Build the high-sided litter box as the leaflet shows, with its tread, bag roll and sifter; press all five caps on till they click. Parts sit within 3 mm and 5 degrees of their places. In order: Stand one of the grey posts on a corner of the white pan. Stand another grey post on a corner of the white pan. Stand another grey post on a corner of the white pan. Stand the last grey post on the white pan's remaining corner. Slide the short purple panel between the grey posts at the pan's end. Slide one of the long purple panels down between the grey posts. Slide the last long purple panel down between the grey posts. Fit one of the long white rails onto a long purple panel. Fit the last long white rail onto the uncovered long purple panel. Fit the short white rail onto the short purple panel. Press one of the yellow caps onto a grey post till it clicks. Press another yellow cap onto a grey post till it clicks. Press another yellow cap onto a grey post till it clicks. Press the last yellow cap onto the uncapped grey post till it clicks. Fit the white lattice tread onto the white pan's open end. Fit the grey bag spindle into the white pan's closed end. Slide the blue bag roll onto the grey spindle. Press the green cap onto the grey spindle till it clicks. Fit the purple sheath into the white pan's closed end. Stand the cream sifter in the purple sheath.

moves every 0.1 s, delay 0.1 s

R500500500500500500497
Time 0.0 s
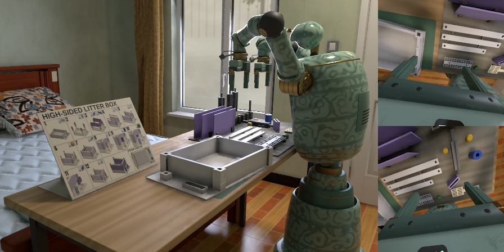C513 R600553723500600500564500577110e654501770 L557546644500600500564500577110e574478575

R500500507501500501500
R500500518502500502496
R501500531503500504500 L501499500
R502501542504500505495
R502501548504499505500
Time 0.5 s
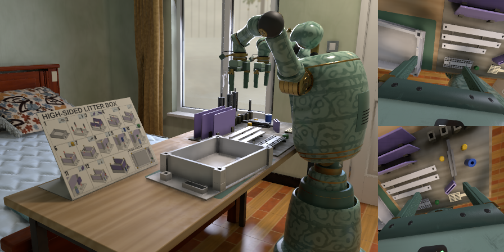C513 R600554730497600503564500577103e659501773 L557546644500600500564500577110e574479575

R501501550505499506495
R500502550505500506500
R500502549505500506495
R500501550506500506500
R499500549506500506495
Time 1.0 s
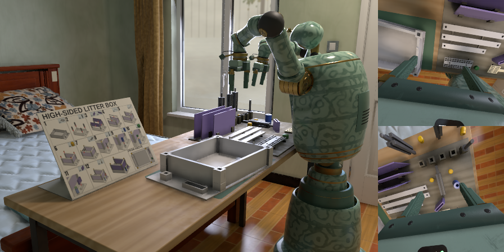C513 R600555757486599511563500578088e675505779 L557546644500600500564500577110e574479575

R499500549505500506500
R499500550505500506495
R496502550506500506500
R491505548506500506495
R484508545506499507500
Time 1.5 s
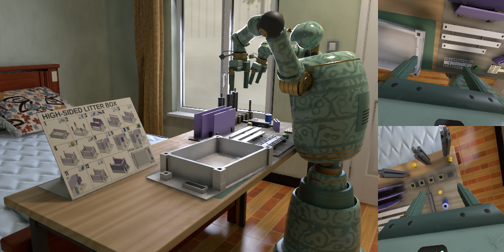C513 R599556788475594521563500578073e685509782 L557546644500600500564500577110e574478575

R476511540506499507495
R473511536506499507500
R473509532505499507500
R478506525504500506500
R484505518503500504500
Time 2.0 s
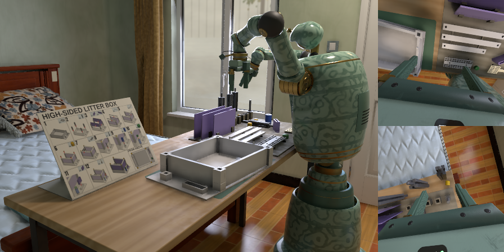C513 R587562808464589528561500579068e680516784 L557546644500600500564500577110e574478575

R490503511503500503500
R496501504502500502503
hold
R500499499500500500495
hold
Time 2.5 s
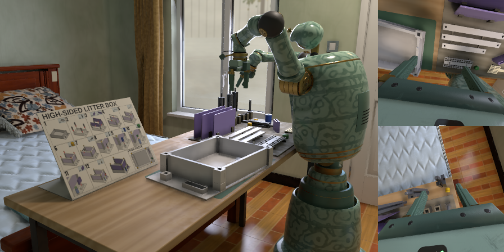C513 R583563812461586531561499579070e677518784 L557546644500600500564500577110e574478575

hold
hold
hold
hold
R500499499
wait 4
L498499499501499500500
L494498498503497500500
L490497498505496500500
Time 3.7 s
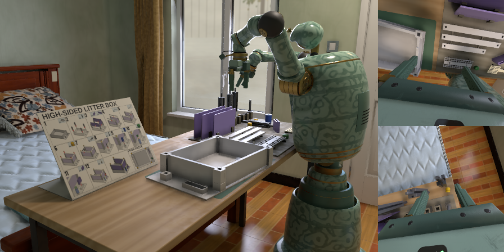C513 R583563812461587531561499579066e676518784 L557546644500600501564500577110e574479574

R501499499 L486496497507494500500e496516484
L482496496509492500500e494522481
L478497495510491500500e494526479
R500499500 L476499495511490499500e492529479
L474501495512489498500e490535479
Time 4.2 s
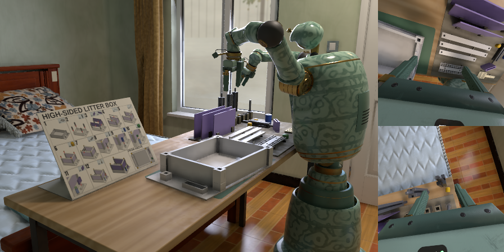C513 R583563812461587531561499579066e677518784 L548544642500599515554487584110e572489566

L471504495513489497500e488541481
L470509497513489496500e486546485
L470513501513489495500e484549490
L471518506513490494500e481552496
L473523513512492492500e477554504
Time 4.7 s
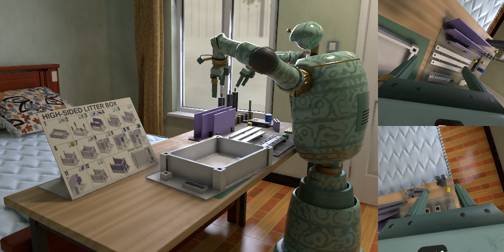C513 R583563812461587531561499579066e677518784 L532548641501592539533463586110e564512557

L476527521510493492500e474553514
L480530531508495492500e473552523
L484531542507498491500e471549533
L491528552505500493500e470542543
L498527561502502494500e471536552
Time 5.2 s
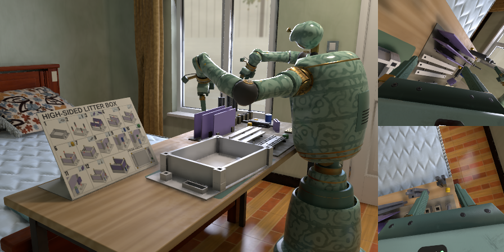C513 R583562812461587531561499579066e677518784 L520563655512582556516443580110e550541566

L504522568500504496500e473526559
L511517571498506499500e477517564
L518513574496507502500e481508568
L523508573495507505500e486499569
L529507572494508508500e491494570
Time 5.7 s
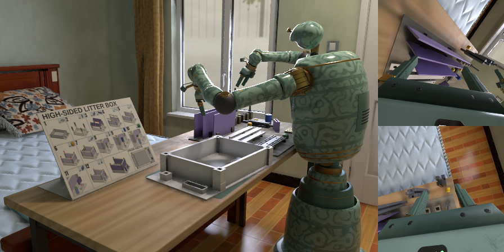C513 R583562812461587531561499579066e676518784 L523574692521583552520444581110e536553600

L531505572494509511500e497489570
L532501567495508513500e503484566
L532495558496507515500e509480560
L529491548496506517500e513476553
L525489542496505518500e516473547
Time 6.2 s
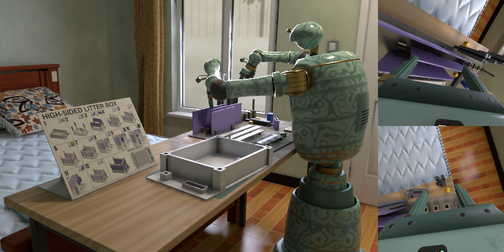C513 R583563813461587531561499579066e677518784 L539575728508593536543464583110e536544638

L522488537497505519500e518473543
L520487532498504519500e519475537
L517486526499503518500e520477531
L514486522499502516500e520479526
L512487517499501514500e518482521
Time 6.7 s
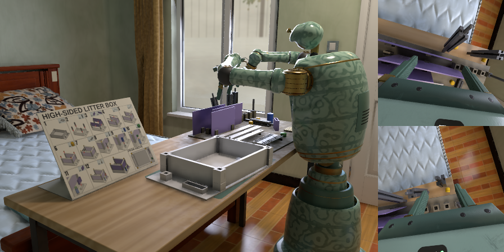C513 R583563812461587531561499579066e677518784 L551569747479593531558487580110e547530660

L509490514500501512500e514487516
L506491510500501509500e511490511
L505493506500501506500e508493507
L503496503
hold
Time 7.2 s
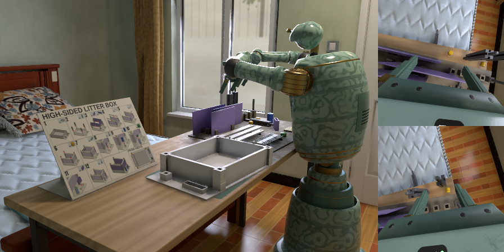C513 R583562812461587531561499579066e677518784 L555564754461587530561500579110e554523669

hold
hold
L501499499
hold
hold
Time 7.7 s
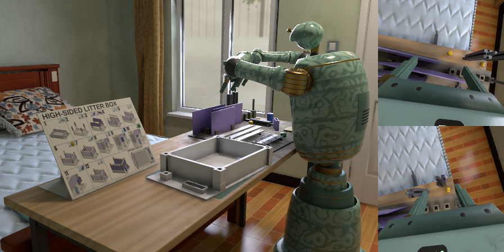C513 R583563812461587531561499579066e676518784 L555564754461587530561500579110e555523669

L501499499
hold
hold
R499503500 L511500496500501500495
R497507501500500500497 L523501493499501499486
R496510503500500500507 L534502491497502497500
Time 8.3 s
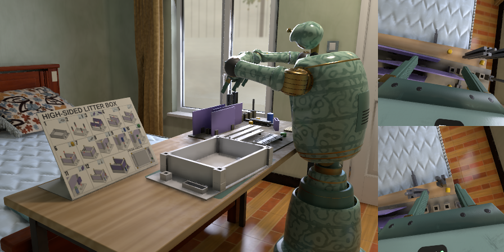C513 R583563812461587531561499579066e676518784 L557564753461587531562500579109e554522669

R495511504500500500505 L542503490497502496491
R495512504 L545504489497502496500
R495512504 L546504488496502496491
R495513503 L546504489496502496500
R495513503500500501496 L546504491497502496491
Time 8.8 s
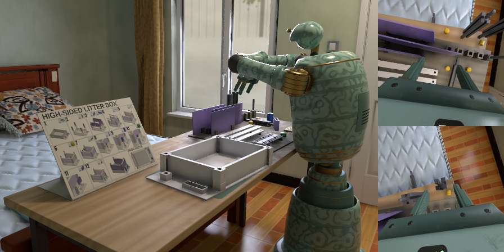C513 R580570815461587531561499579061e673521784 L579566748468591527564500576078e559518672

R495512504 L543507492497502496500
R495512504 L539511493497502497496
R495512504 L534519499498501498500
R495513503501501500496 L530527504499501499495
R495512504 L528534506e516523516
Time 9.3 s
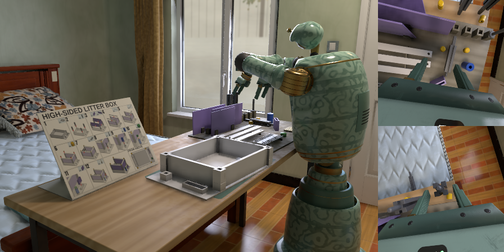C513 R577578817461587531562500579052e669526784 L603573745473594523567500574060e567517679

R495512504500500500500 L525537506500500499496e516527515
R495511504 L522536506
R495509502 L520532506
R497507501 L514524505
R498504502500500500503 L508515504
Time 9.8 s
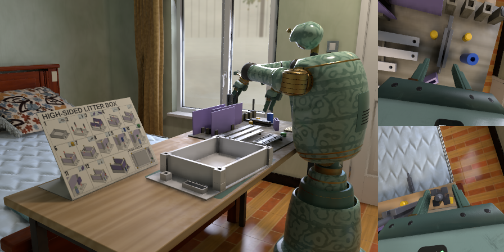C513 R574585819461587531562500579053e665529783 L616592748474594523567501574056e577529686

R499502500 L504507501
R500500499500500500495 L502501500501500500503
hold
L500500499500500500495
hold
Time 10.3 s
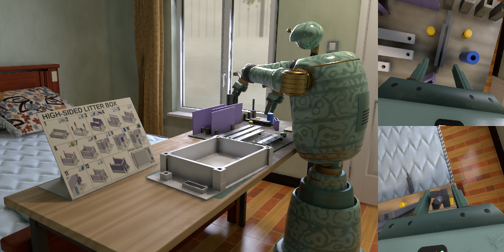C513 R574585820461587531562500579050e665530783 L617595749474594523567500574059e579532687

hold
hold
R500500500500500500503 L498504501
R500500500501500500496 L496510502
R500499500 L494516503
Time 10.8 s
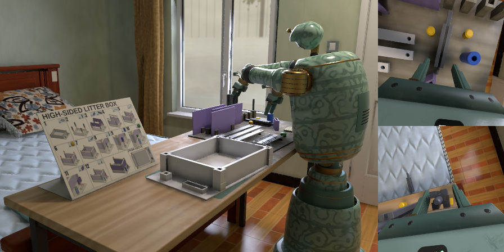C513 R574586820461587531562500579054e664530783 L617596749474594523567500574054e579533687

R501498501500500500496 L494519504500501500500
L494519505
R501499501 L495520505500500500497
L496519504
R500499500501501500497 L496517503500500500497
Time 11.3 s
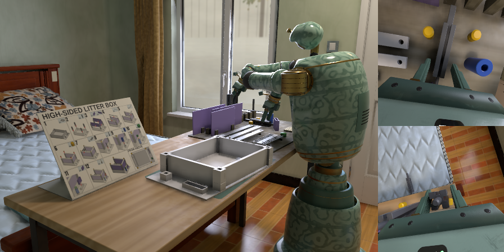C513 R574585820461587531562499579045e665530783 L613608752474594523567500574051e579540687

R500499500501501500507 L496513502
R500499499500500500500 L497508501
L498503501
R500499500
hold
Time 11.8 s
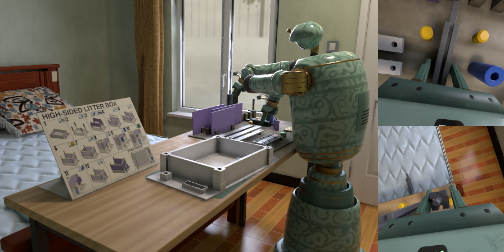C513 R574585820461587532562499578042e664530783 L611613753474594523567501574048e580545687

L500500499
hold
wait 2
R501499499500500500460 L501499500500500500460
R501499499500500500460 L501499500500500500460
R500499500500500500463 L500499499500500500469
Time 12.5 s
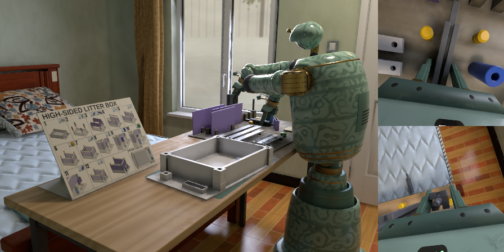C513 R574585820461587532562499578037e664530783 L611613753474594523567500574031e580545687

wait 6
L501500500
hold
hold
hold
R501494499 L500488501
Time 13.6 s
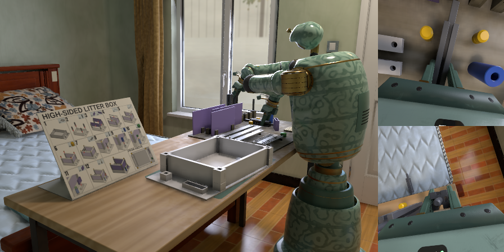C513 R573585820461587532562499578030e664530783 L611613753474594523567500574030e580545687

R501489499 L499475502
R502484499 L499461502
R502480499 L499453500
R501479499 L499451496
R500479498 L499452491
